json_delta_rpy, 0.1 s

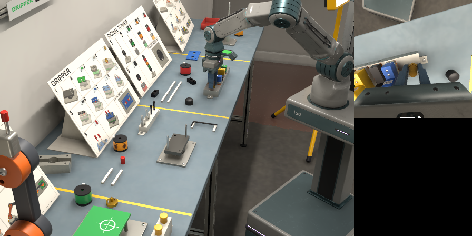R 332 -391 48, 0 0 -100, 94 35 0, 24. Base. Camera 1656 760 899, -60 -62 -50, -72 70 0

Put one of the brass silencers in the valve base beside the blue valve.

{"arm": {"rotation": {"roll": 0.1, "pitch": 0.0, "yaw": -0.2}, "grip": 0.00}}
